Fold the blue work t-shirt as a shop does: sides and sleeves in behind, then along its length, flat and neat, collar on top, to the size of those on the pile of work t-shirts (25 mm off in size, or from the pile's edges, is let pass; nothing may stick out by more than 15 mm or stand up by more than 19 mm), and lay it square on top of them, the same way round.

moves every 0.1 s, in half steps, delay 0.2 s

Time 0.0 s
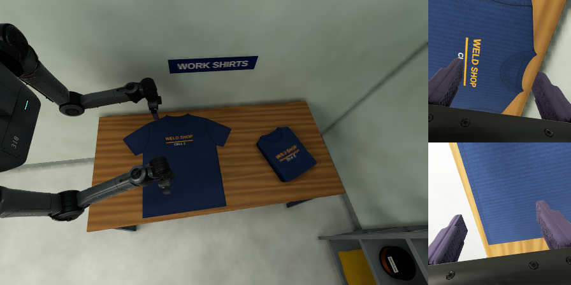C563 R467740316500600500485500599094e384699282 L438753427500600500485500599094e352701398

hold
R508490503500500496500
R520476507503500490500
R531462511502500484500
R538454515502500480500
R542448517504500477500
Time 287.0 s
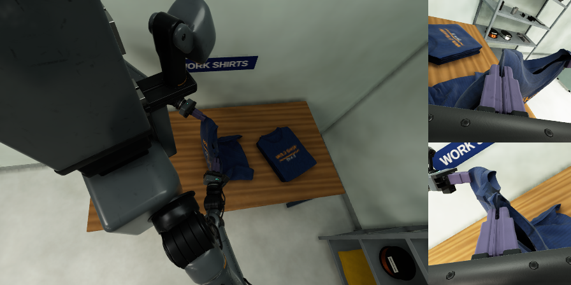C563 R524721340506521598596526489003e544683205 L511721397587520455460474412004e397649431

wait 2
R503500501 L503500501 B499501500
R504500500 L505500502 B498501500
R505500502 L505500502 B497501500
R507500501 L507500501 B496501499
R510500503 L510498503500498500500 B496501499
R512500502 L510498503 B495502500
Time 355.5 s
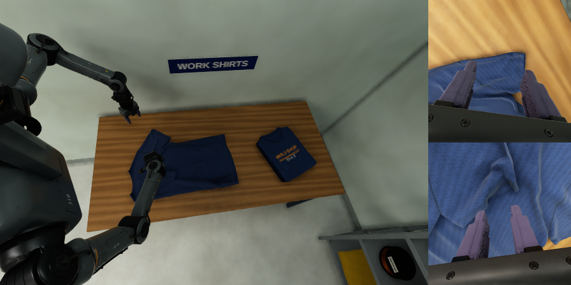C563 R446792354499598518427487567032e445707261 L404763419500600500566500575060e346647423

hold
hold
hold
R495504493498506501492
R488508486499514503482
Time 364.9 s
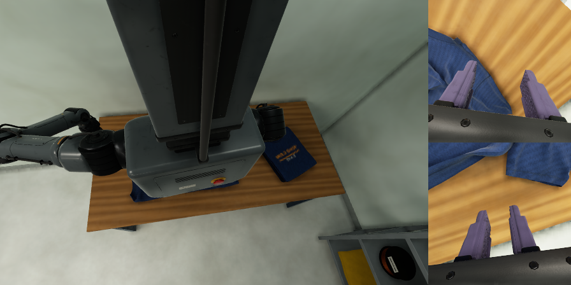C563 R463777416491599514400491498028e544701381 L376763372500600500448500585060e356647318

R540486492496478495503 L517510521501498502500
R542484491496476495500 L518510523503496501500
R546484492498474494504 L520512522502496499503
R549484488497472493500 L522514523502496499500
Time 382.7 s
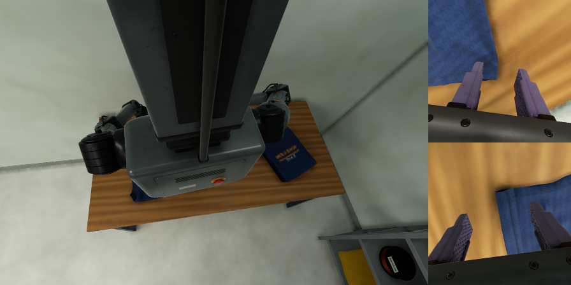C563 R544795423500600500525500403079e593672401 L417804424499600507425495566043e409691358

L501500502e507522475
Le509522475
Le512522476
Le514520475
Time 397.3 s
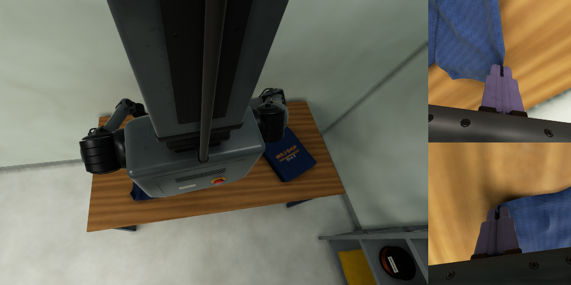C563 R545804421500600500526500403004e590677399 L419791419505600507427499569002e399695346

R503486490 L508462471504514494500
R504486488503502501500 L508460467504514494500
R503486486504500500500 L509460464504516494500
R505486485504500500500 L510462461504516494500
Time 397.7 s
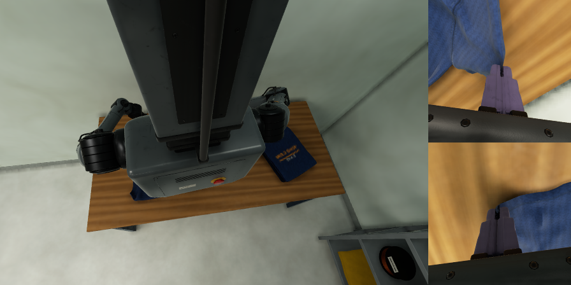C563 R546800419499600502525502403004e593675399 L421782413510599509435499576002e392694337

R505488485503500501500 L511466459504516494500
R505490485503500501500 L512470456503516492500
R504490483503500501500 L511474454506518493500
R505490481505500502500 L513476452509518496500
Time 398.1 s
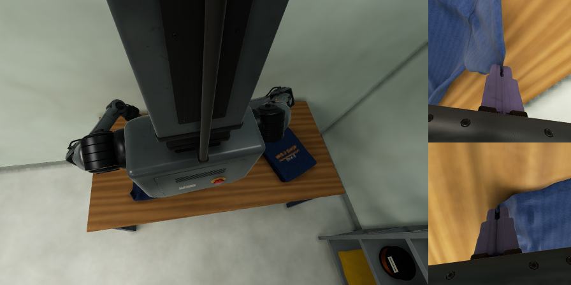C563 R547797416499600504526505403004e598673398 L423774404515598511445499583002e386693328

R505492481505500502500 L514480449512520497500
R505494481505500502500 L515482446512522497500
R505494481507500501500 L512482445512522497500
R504494479507500501500 L514484445514520497500
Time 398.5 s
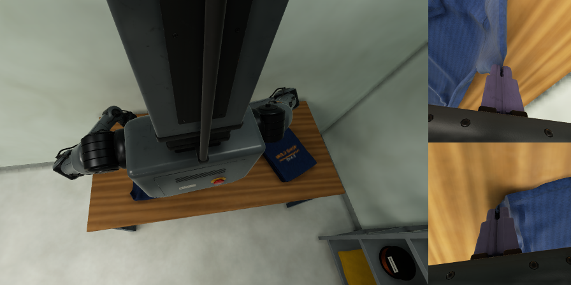C563 R548795412498600508525508404004e602672396 L426769392520597516458493590002e379690316

R507496480507500501500 L515488442514520498500
R507496480505500502500 L515492442513520499500
R504498479505500502500 L516496444513520501500
R505502481507500501500 L514500445515518505500
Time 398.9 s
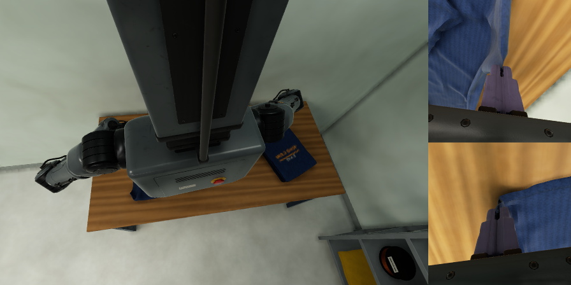C563 R549794407496599513525513404004e606671393 L429766380524595522472485595002e373684302

R504504479507500501500 L513506443516518508500
R505502481507500501500 L513510443516518508500
R507504480507500501500 L514512445516516508500
R505504481507500501500e507500495 L515514446516516508500
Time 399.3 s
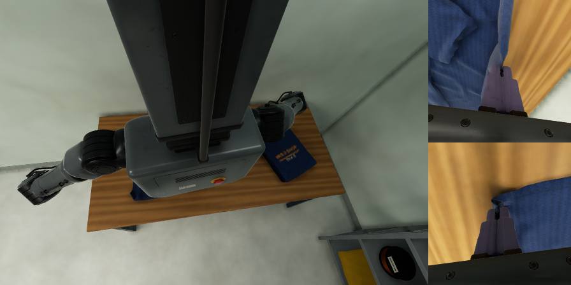C563 R550795403495598518525518405004e609672390 L432767367522593530487473595002e370677291

R504504483507500501500 L514514449516516508500
R503504486507500501500 L511514454516516508500
R504506483505500502500 L510516457516514508500
R505506485505500502500 L509520459515510509500
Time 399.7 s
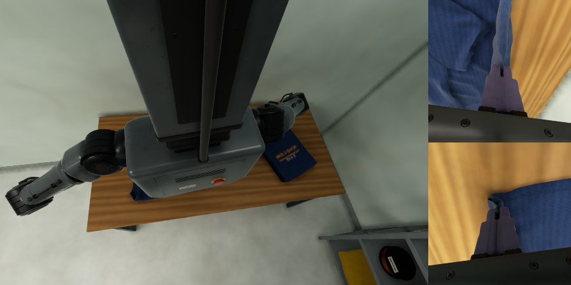C563 R551796399494597523525523406004e610672389 L435770356521590538500461592002e369672282

R505506485507500501500 L509520464510508509500
R505508487507500501500 L510522466510508509500
R503508490505500502500 L508524467510508509500
R504510490505500502500 L507526469508506510500
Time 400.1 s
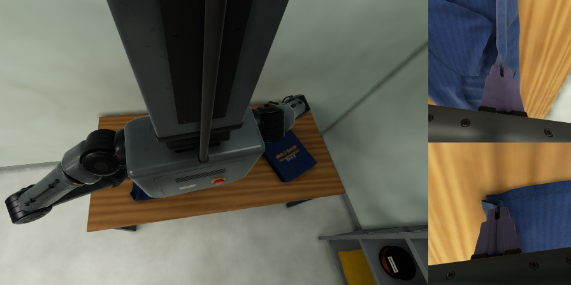C563 R552797396493596527525528407004e611673387 L438775348518588544510454588002e372673276

R503510490505500502500 L508526473507506508500
R503508490504500500500 L508526473507506508500
R501508491504500500500 L506526478507506508500
R501510493505500502500 L506526478507506506500
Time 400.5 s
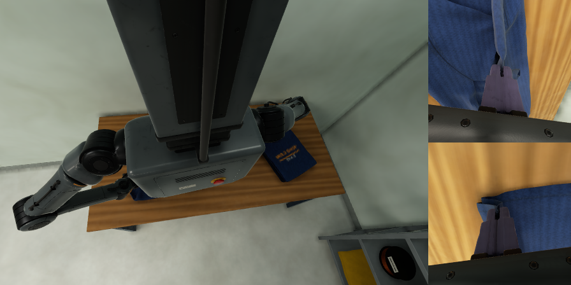C563 R553799393492595530524531408004e611675386 L439780341515586549517449584002e377676272

R501510493 L505524481507504506500
R501508493504500500500 L504522483507504506500
R500504496 L504516488504504505500
L501508493
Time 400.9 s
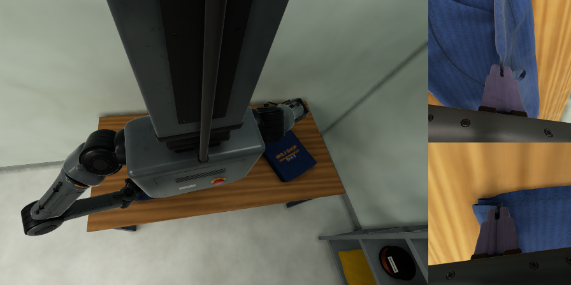C563 R553801392491594533524534409004e610677385 L441786337513584553523446581002e381679269

hold
hold
hold
hold
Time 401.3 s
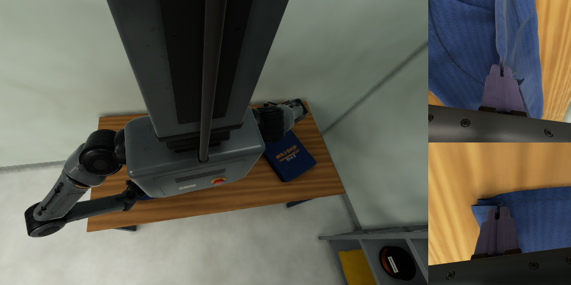C563 R553801392491594533524534409004e610677384 L441787336512584553524446581002e382680269

hold
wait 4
R501504497503500501500 L501508497502502499500
R502506495 L502518495504502498500
R503508492504500500500 L503524492504502500500
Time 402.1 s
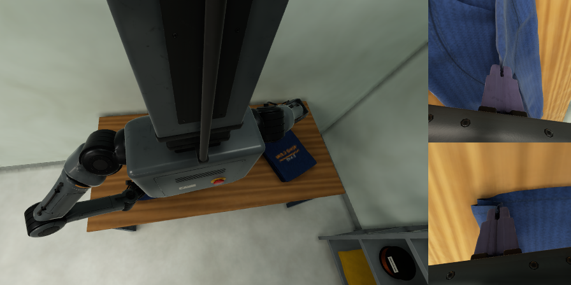C563 R553801392491594534524535409004e610677384 L441787336513584553524446580002e382680269

R504508494505500502500 L501528493504502500500
R503510492505500502500 L503530492504502500500
R501510493507500501500 L503532492506502500500
R501512493507500501500e497516482 L503534492506502500500
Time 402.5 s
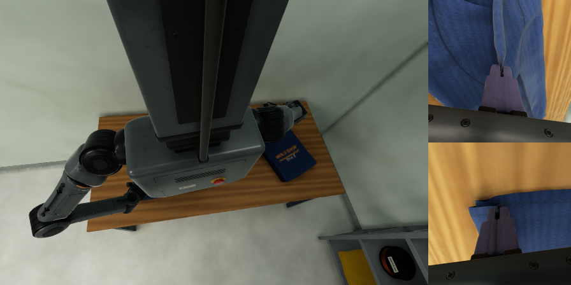C563 R554803390490593536524538410004e609679383 L441793335514582555525443578002e385683268

R503514492505500502500e502516478 L501534493504504500500
R503514492505500502500 L504534494
R500512496 L502532495502502499500
R498510496503500501500 L502526495504504498500
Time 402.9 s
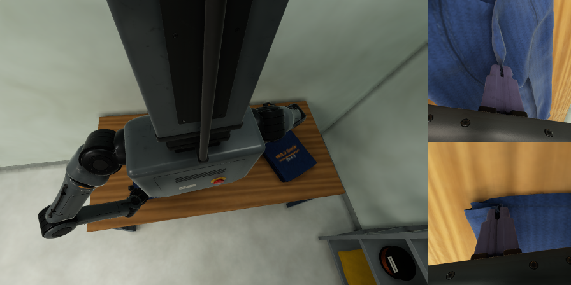C563 R554806388489591540523542412004e609683380 L442800333515580558527440576002e390688268

R501510497503500501500 L500520496
R501506497 L499512498
L500504500
hold
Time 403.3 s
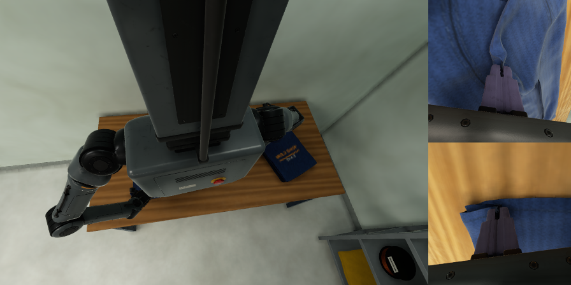C563 R554808388488590542523544413004e608685379 L442806332516579559527439574002e392690269

hold
L502496495
R502500499 L504492490
R501500497 L507492484
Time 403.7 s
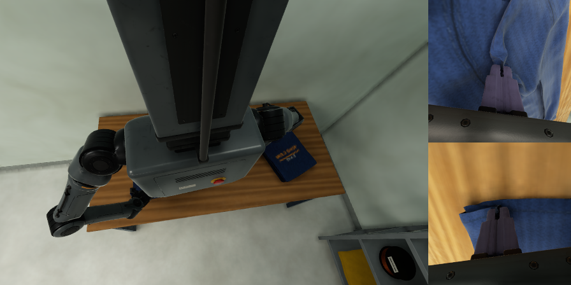C563 R554808388488590542523544413004e608685379 L442806332516579559527439574002e392690269

R502502495502502499500 L508494484
L508496482
R500500496 L508500482
L507504484
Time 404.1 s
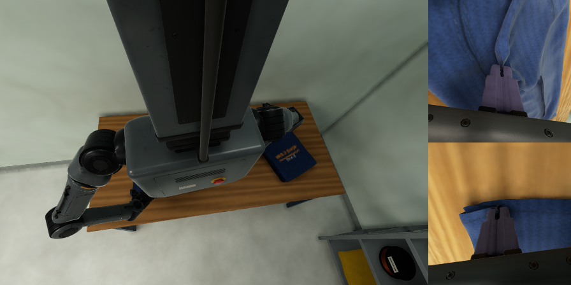C563 R555809387489590543522544413004e607685378 L444804329516579559527439574002e392689267

R501500497499500498500 L505504487
L503502492
hold
hold
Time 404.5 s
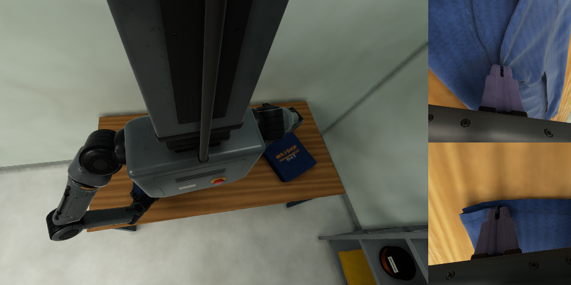C563 R555809386490590542523544413004e607685378 L445805325516579559527439574002e393689266

L500500500
hold
R500500500501500502515 L500500500500500500516
hold
R501500497500498500522 L500502500503500501527
hold
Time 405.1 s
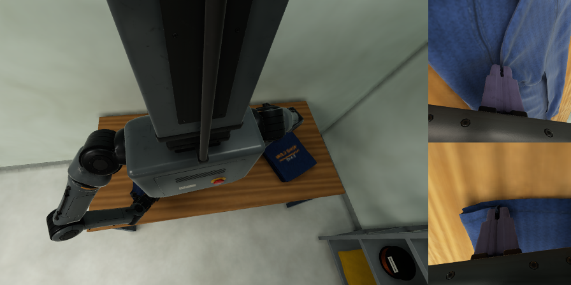C563 R555809386489590543522544413004e607685378 L445805325516579559527439574002e393689266

R500500500 L502500499500500500500
hold
hold
hold
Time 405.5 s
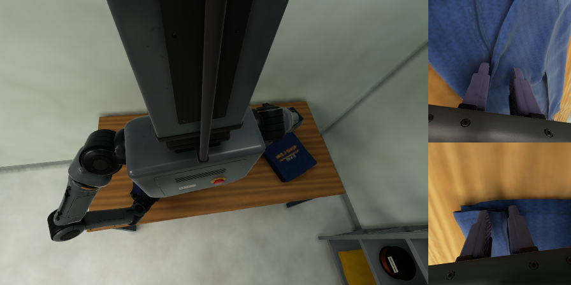C563 R555809386489590542523544413026e607685378 L445805325516579560528438574029e394689266

R501492497 L498494496
R503476490 L496484491
R504462483500500500505 L494476485
R504456483 L492472481
